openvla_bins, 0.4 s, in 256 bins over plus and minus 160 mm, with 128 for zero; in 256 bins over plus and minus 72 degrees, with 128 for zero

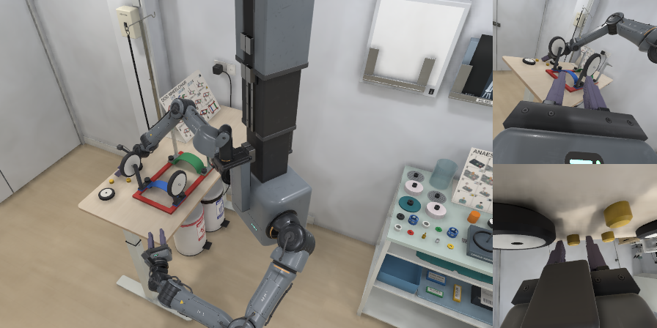R -686 38 1970, -71 50 50, -6 66 -75, 42. L -360 282 1459, -23 -71 66, 96 -29 2, 36. Base. Camera 2228, -1 -75 -66

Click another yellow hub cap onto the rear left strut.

128 128 128 128 128 128 2 128 128 128 128 128 128 97 128 128 128
